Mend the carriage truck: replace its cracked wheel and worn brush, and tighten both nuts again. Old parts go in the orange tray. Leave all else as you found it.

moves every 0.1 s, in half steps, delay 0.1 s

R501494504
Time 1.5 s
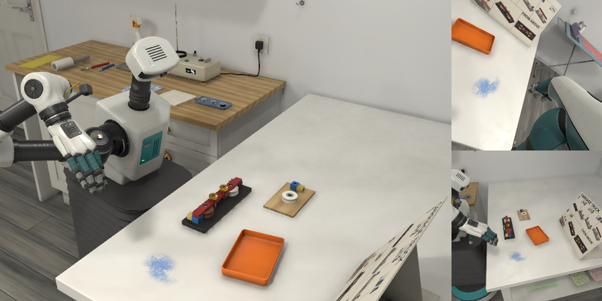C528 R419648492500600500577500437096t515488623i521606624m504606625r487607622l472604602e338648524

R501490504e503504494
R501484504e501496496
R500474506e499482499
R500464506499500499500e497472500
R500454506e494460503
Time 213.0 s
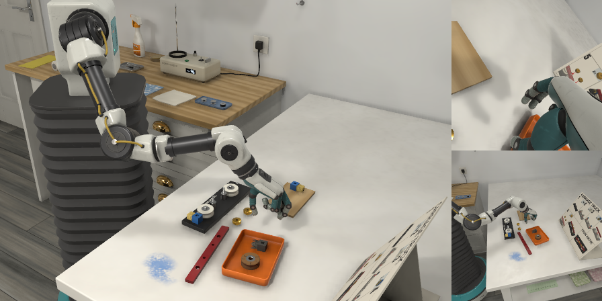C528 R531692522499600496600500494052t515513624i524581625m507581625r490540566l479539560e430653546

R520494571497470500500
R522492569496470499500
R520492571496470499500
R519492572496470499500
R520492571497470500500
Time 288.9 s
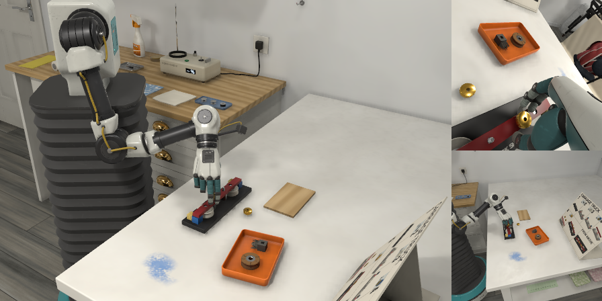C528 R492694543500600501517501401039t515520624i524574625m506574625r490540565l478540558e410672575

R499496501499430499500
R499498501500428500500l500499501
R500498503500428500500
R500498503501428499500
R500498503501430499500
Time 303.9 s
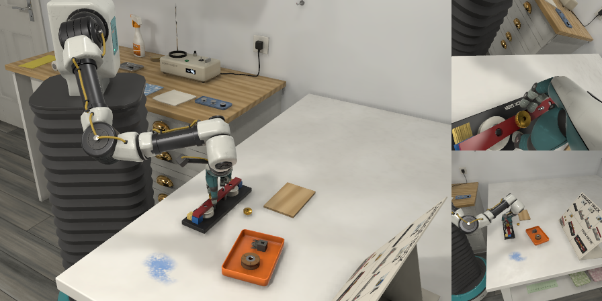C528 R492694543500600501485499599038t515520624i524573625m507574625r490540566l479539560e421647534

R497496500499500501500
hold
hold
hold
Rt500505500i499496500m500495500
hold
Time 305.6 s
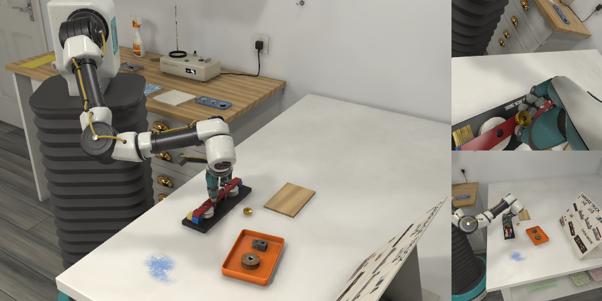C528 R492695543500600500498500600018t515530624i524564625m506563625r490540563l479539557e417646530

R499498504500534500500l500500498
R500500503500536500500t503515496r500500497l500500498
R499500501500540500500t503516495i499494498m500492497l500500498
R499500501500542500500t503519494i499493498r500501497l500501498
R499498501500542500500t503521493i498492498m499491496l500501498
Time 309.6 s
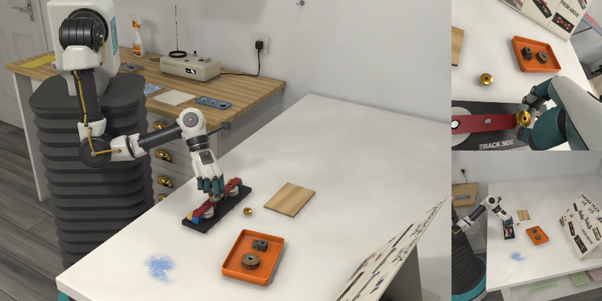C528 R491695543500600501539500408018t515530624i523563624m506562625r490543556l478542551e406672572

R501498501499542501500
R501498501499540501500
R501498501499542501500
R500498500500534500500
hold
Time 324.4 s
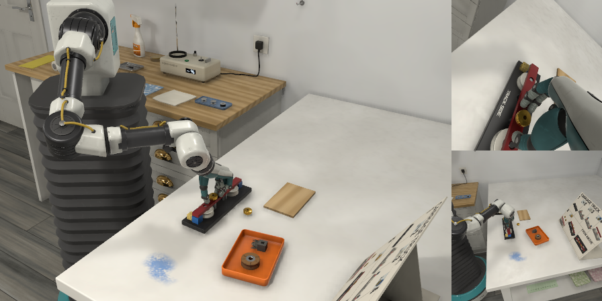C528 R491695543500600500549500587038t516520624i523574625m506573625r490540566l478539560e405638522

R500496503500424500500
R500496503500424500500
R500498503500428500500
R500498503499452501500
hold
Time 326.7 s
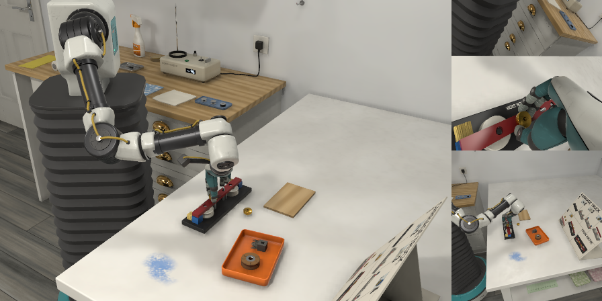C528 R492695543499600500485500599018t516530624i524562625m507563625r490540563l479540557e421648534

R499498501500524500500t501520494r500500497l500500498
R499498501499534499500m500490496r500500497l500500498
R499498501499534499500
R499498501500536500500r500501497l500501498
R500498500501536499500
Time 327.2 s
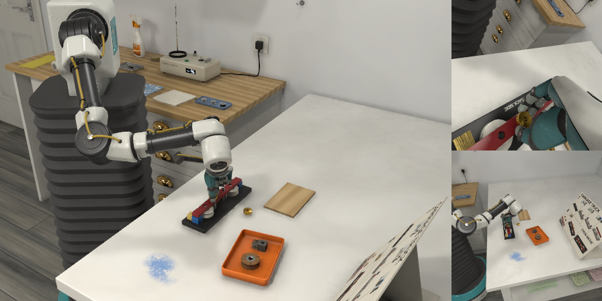C528 R491695543500600500507500600017t514530624i524562625m506562625r490540559l479540553e414645529

R501498501501538499500
R501498501500540500500t504520493r499501499l500501499
R500498500500542500500
R500498500499542499500
R500498500499542499500r500502499
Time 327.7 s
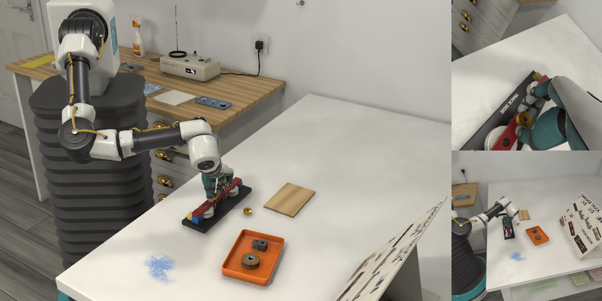C528 R491695543500600500539500592017t514530624i524562625m506563625r490542556l478542551e405638522

R501498501500542500500
R501498501500542500500
R501498501500540500500
R501498501499540499500
R501498501500542500500
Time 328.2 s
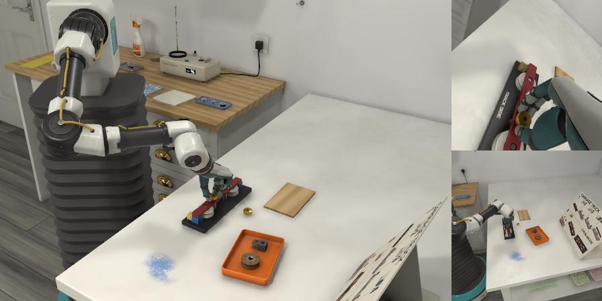C528 R491695543500600501568500574017t515530624i524562625m506562625r490543556l478542551e398632517

R501498501499542501500
R501498501499542501500
R500498503499542499500
R500498503499542499500
R501498501500542500500
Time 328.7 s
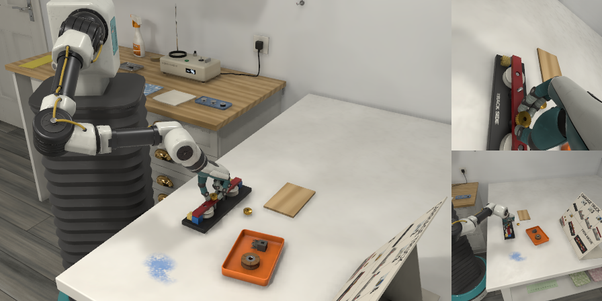C528 R492695543500600500589500546017t515530624i524562625m506562625r490543556l478542551e393632518

R501498501500542500500
R501498501500542500500
R500498500500542500500
R501498501500542500500
R499500501499542501500
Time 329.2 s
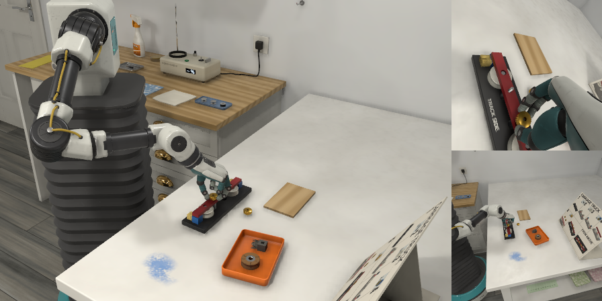C528 R492695543500600501599500513017t515530624i524562625m506562625r490543556l478542551e388642524

R500498503499542501500
R501498501499542501500
R501498501500540500500
R501498501500540500500
R500498503499542501500
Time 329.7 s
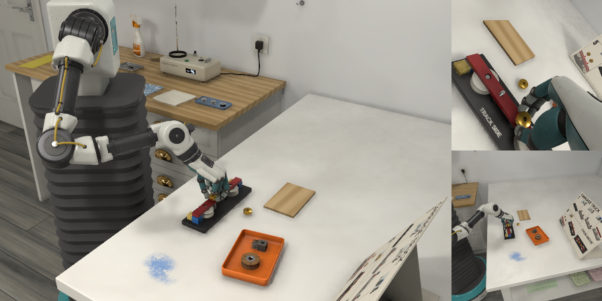C528 R492695543500600501598500478017t515530624i524562625m506562625r490543556l478542551e388655537

R500498503499542501500
R500500503499542501500
R500500503499542501500
R500498503499542501500
R501498501500542500500
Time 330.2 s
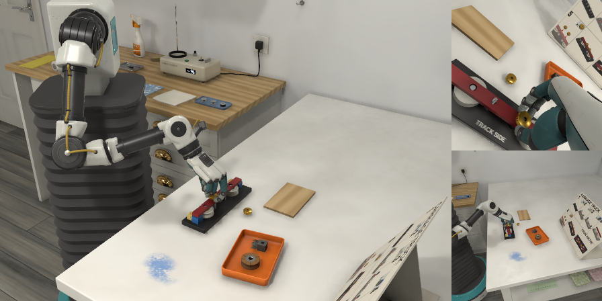C528 R492695543500600501584500446017t515530624i524562625m506562625r490543556l478542551e393666554

R500498500500540500500
R500500500500540500500
R500500500499542501500
R500498500499542501500i498488496m500492497
R500498500499542501500
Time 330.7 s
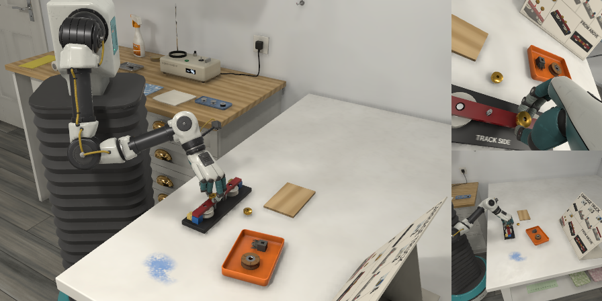C528 R492695543500600501560501420017t515530624i524562625m506562625r490543556l478542551e400671566

R500500500499540501500
R499500501499542501500
R499500501500542500500
R500500500500542500500
R500498500500542500500
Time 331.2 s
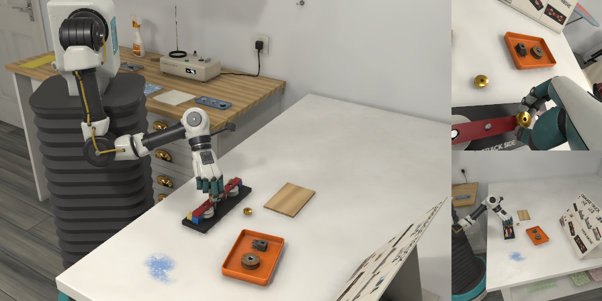C528 R492695543500600501529500404017t515529624i524561625m506561625r490543556l478542551e409672574

R499498501499540501500
R500498503499538501500
R501500501500526500500
hold
hold
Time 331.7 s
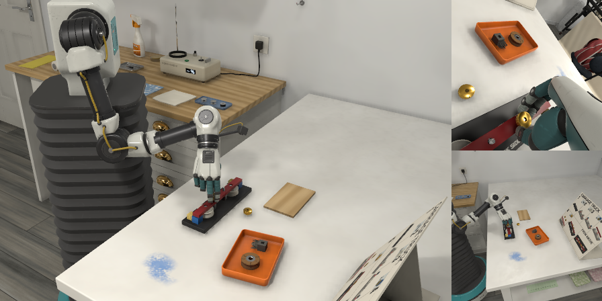C528 R492695543500600500501500400017t512529624i524561625m506562625r490543556l478542551e415671577

R499500501
hold
Rt503511497i499495498m500496498
Rt499500500i500499500m500499500
Rt500498500i500502500m500502500
Rt500496500i500504500m500504500
Rt501491500i500512500m500512500r500499502l500499501
Rt502491500m500513500r500496504l501498505
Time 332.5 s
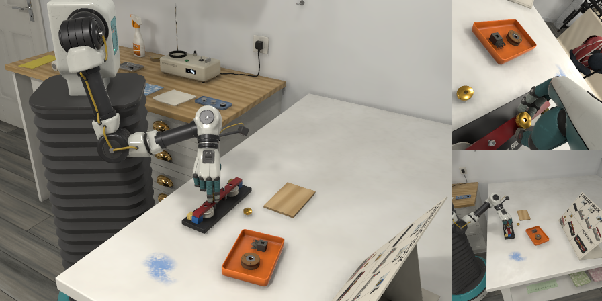C528 R492695543500600500501500400024t512525624i524564625m506564624r490543556l478542551e415671577

Rt502496500m500512501r500499505l500499503
Rm500508501r500499503l501498503
R499496501r500501504l501498503
Rm501503501
R500496500500486500500r500500503l500500502
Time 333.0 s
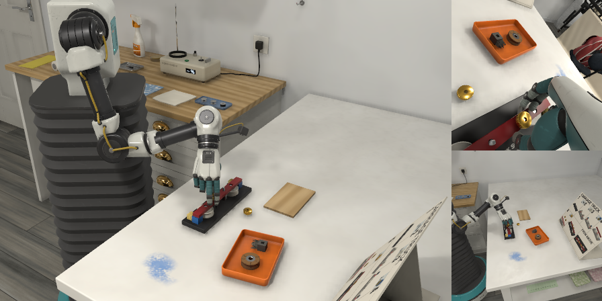C528 R492695543500600500501500400041t514519624i524574625m506578625r490541563l479539557e415671577

R501498501500460500500m501500501r500500502
R499498501500440500500m500499501l500500501
R497498503500430500500m500498501r500499501l500500501
R497496503500428500500m500497500r500499501l500500501
R500496503500428500500
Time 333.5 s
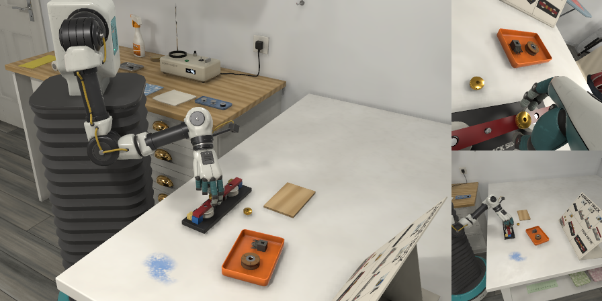C528 R491695543499600500539500408041t514520624i524574625m507576626r490541565l479539559e404672570

R500496503501430499500m500498499
R501496501501430499500
R501496501501430499500
R501496501501430499500
R500496503501430499500
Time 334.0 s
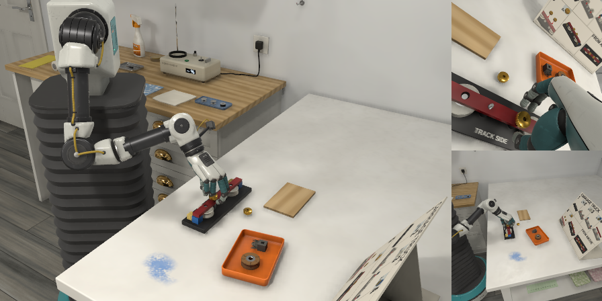C528 R492695543499600500584501446039t515520624i524574625m507574625r490540566l479539559e392664549

R500496503501430499500
R500496503500430500500
R501496501500428500500
R501496501501444499500
R501498501501470499500
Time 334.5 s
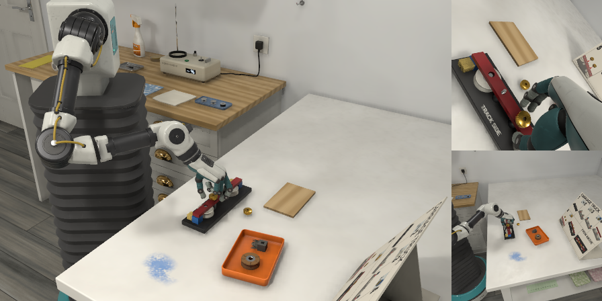C528 R491695543499600499600501502039t514520624i524574625m507574625r490540566l479539559e388644526

hold
hold
R501496501500500500500
hold
hold
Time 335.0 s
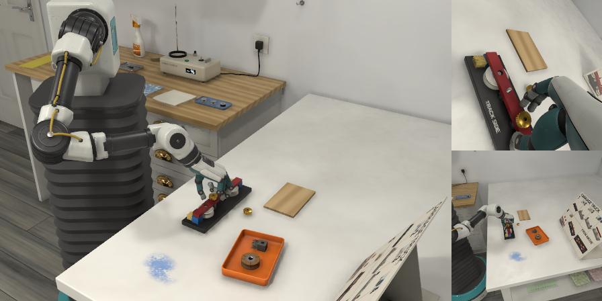C528 R491695543500600500600500510039t514520624i524574625m507574625r490540566l479539559e389642524

hold
hold
hold
R503500503
hold
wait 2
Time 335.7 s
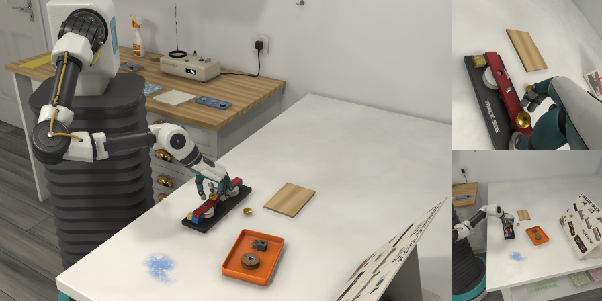C528 R492695543500600500600500510039t514520624i524574625m507574625r490540566l479539559e389642525

Rt501504500i499495500m500496500
hold
Rt500504500i500495500m500496500
Rt500503500i500501500m500496500
Rt500503500i500501500m500496500
Rt500503500m500496500
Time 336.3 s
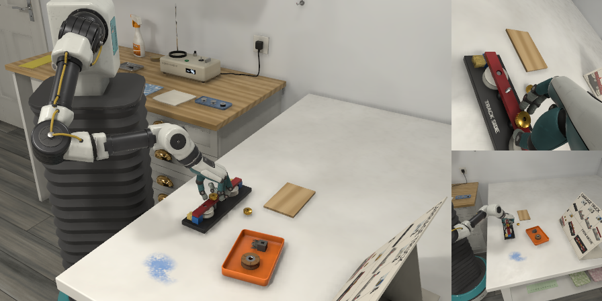C528 R492695543500600500600500510030t515524624i524570625m507568625r490540566l479539559e389642525

Rt500503500m500496500
Rt500503500m500496500
Rt500503500m500496500
Rt500499500m499500500
Rt501509498i500495499m499496498r500500499l500501499
Rt502519494i499490498m499491496r500500497l501500498
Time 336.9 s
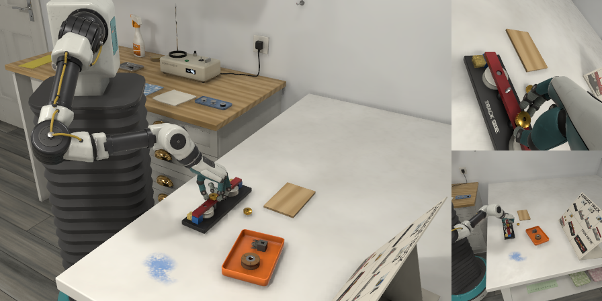C528 R492695543500600500600500510023t515528624i524569625m506563625r490540566l479539559e389642525

R500496503500502500500t502526491i499487497m500488495l501500497
R500498503500510500500t502526490i499487496r500500497l501500497
R503496503500518500500t502523492i499493498r500500497
R504496504500524500500t501521492r500500497l500500498
R503496503500526500500t502525490i498492497m499487494r500500497l500500498
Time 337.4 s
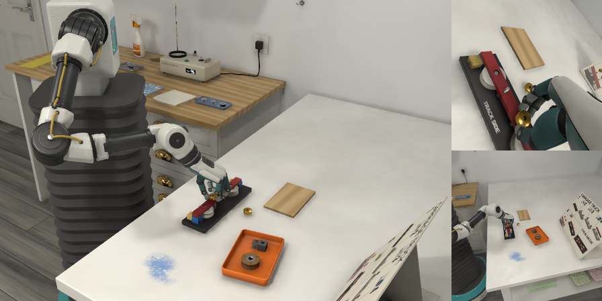C528 R491695543500600500600500500018t515530624i523564624m506562625r490540561l479539555e388646528

R504496504500526500500t503528488i498490497m499486493l500500498
R504496504500526500500t504531486i498489496m499484492r500501497l500501498
R504496504500526500500
R503496503500528500500l500501499
R506496503499530501500r499501499l500501499
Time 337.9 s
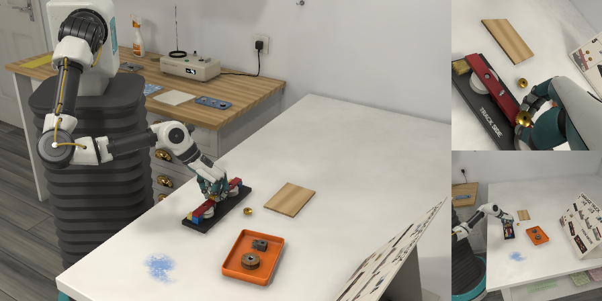C528 R491695543500600501598500478017t516531623i523564624m506562624r490541557l479540552e388654536

R506496503497532500500
R506496503499532499500
R504496501499532499500t503531486r500502499l500501499
R504496501500532500500
R504498501500534500500
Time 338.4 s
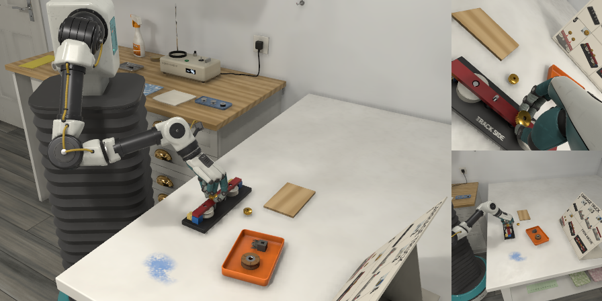C528 R491695543500600500589500454017t516531623i523564624m506562624r490543556l478542551e391663548

R503498503500534500500
R504496504499534501500
R506496503499532501500
R504496501500532500500
R504496501499532499500
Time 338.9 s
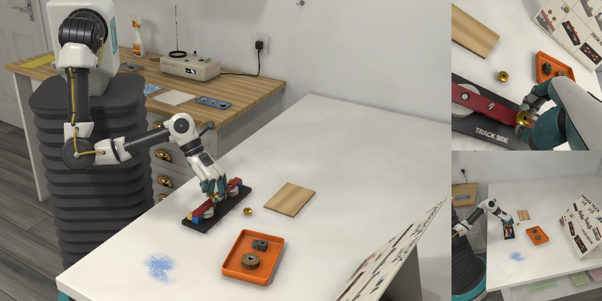C528 R491695543500600501573501431017t515531623i523564624m506562624r490543556l478542551e396668559

R504498501499534499500
R504498501499534501500
R504498501500534500500
R504498501500532500500
R503498500500532500500
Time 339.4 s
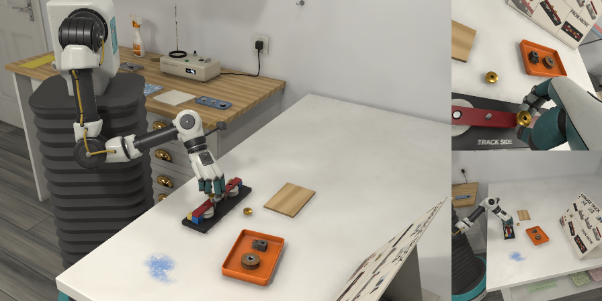C528 R491695543500600501551500414017t515531623i523564624m506562624r490543556l478542551e402671568

R503496500499532501500t502531486m500485493
R503496500499534501500
R504496501500534500500
R503496500500534500500
R501496501500534500500
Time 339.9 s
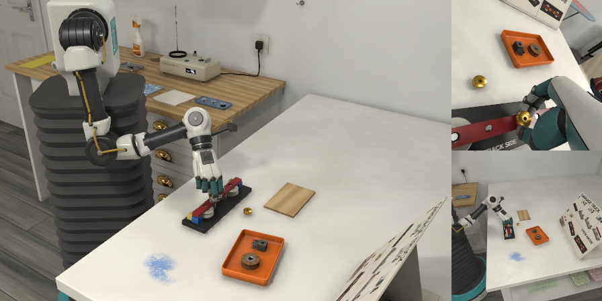C528 R492695543500600501527501404017t512531623i523563624m507563625r490543556l478542551e409672574

R500496500499532501500
R501496501500532500500t507531487i499490497
R501496501500532500500
R500496500499522499500
hold
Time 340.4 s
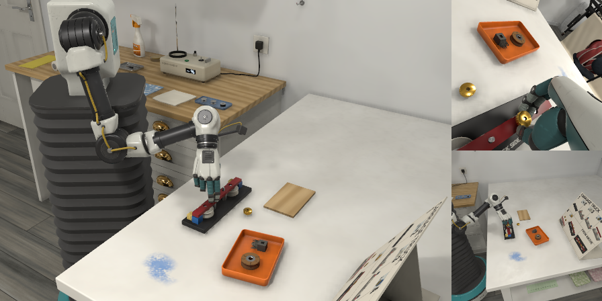C528 R492695543500600500502500400017t513531623i524563624m507563625r490543556l478542551e415671577

hold
Rt505524491i498492498m498487495
Rt502508498i499497499m499495498
Rt500499500i500501500m501501500
Rt500497500i500503500m501503500
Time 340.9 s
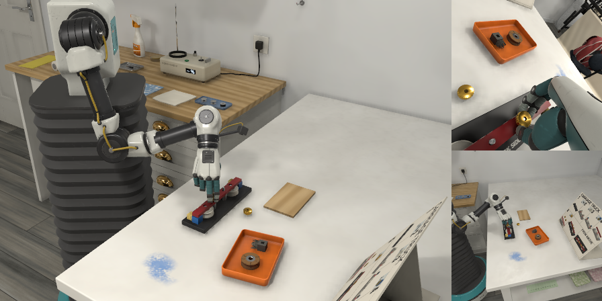C528 R492695543500600500501500400020t513529624i523564624m507563625r490543556l478542551e415671577

Rt500496500i500505500m501505500
Rt501491500i500510501m500510500r500498503l500498504
R500498503t502491500i500506501m499508500r500497504l500499503
Rt502495501r500498507l501498506
Ri500501500l501500503
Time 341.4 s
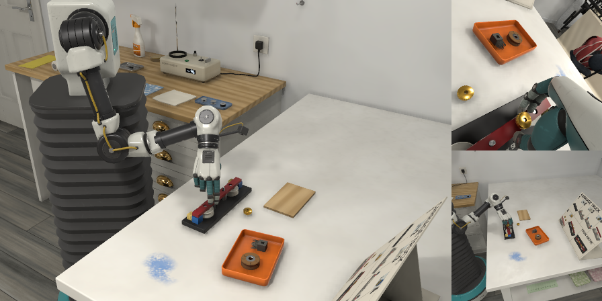C528 R492695543500600500501500400039t514519624i523573625m507573625r490540561l478540555e415671577

Rt501501500r500499503l500500503
R500496503500496500500r500500502l500500502
R500496503500474500500t500501500r500500502
R499496501500450500500
R497496500500434500500r500500501l500500501
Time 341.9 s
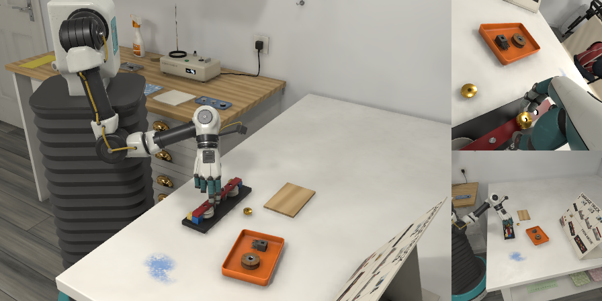C528 R492695543500600500517500401039t515520624i523573625m506574625r490540565l478540558e412672576

R497496500500432500500r500500501
R499496501500432500500
R500498503500430500500l501499501
R500498503500430500500
R500498503501430499500
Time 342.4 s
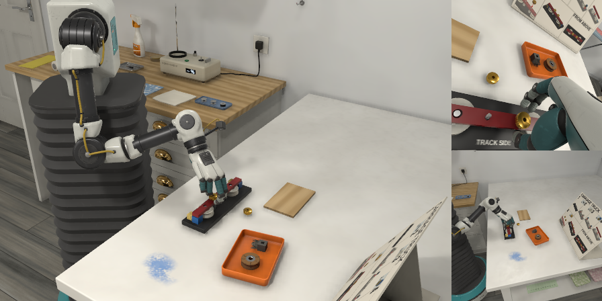C528 R492695543499600500568500427038t515520624i523573625m506574625r490540566l479539560e398670562

R500496503501430499500
R500496503501430499500
R500496503500432500500
R501498501500436500500
R501498501501456499500
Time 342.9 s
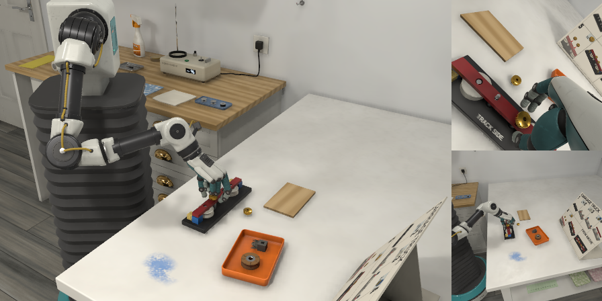C528 R492695543500600499597500476038t515520624i523573625m506574625r490540566l479539560e389656539

hold
hold
hold
Rt500505500i500496500m500496500
hold
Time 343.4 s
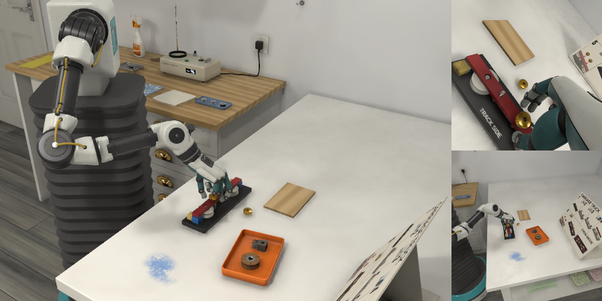C528 R492695543500600500599500484036t515521624i523573625m506573625r490540566l479539560e388652534

Rt500505500i500496500m500496500
Rt500504500i500496500m500496500
Rt500504500i500496500m500496500
Rt500504500i500496500m500496500
Rt500499500i500496501m500496501
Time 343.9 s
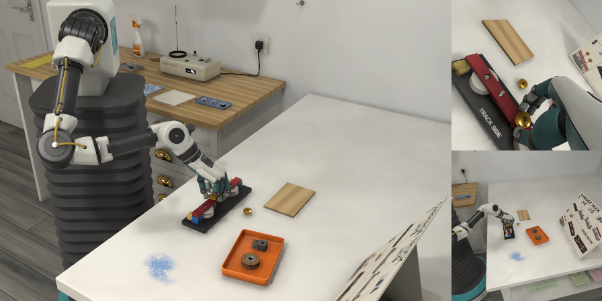C528 R492695543500600500599500484024t515527625i523566625m506566625r490540566l479539560e388652534

Ri500496501m500496501
Ri500495500m500495500
Rt501509498i500495498m500496498
R500498503t502525492i498488495m499490495r500500498l500500498
Rt504538484i497482492m499484491r500500497l500500497
